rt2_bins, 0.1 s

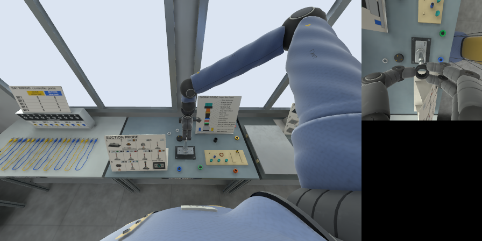R 600 -127 266, -3 1 -100, -98 17 3, 21, tips 0 -24 158, 15 19 160, -15 20 160. Base. Head -9 48. Camera 135 -18 947, 66 -10 -75, -16 -99 0

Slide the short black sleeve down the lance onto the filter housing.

0 128 128 118 129 129 128 245 128 128 128 128 128 128 128 128 128 128 128 128 128 128
